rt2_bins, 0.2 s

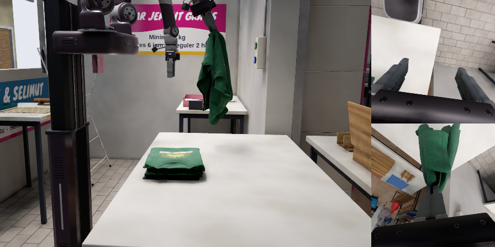R 477 58 533, 45 21 -87, -76 60 -24, 3. L 264 377 319, 0 0 -100, 0 100 0, 94. Base. Camera 472 -1478 400, -7 98 -18, 100 7 1

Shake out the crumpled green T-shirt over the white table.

0 128 128 128 128 128 128 255 128 128 128 128 128 128 0 128 128 128
